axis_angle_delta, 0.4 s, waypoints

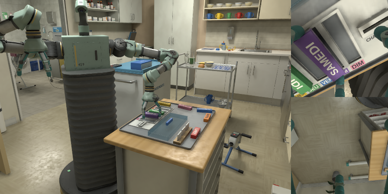R 375 -254 392, 0 0 -100, 0 100 0, 142, tips 0 -82 147, 71 41 147, -71 41 147. L 288 329 51, 15 -9 -98, 62 -77 16, 118, tips 0 66 146, 58 -33 146, -59 -33 146. Base. Camera 1453 -160 584, -88 35 -31, 37 93 0

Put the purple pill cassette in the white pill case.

right position: 0.0 0.0 0.0
left position: -0.1 -0.5 -0.7; rotation: -0.85 -0.53 -0.10 0.2; gripper: 10.2; thumb: 0.0 -0.1 0.0; index: -0.9 0.2 0.2; middle: 1.0 0.1 0.2
base: 0.0 0.0 0.0
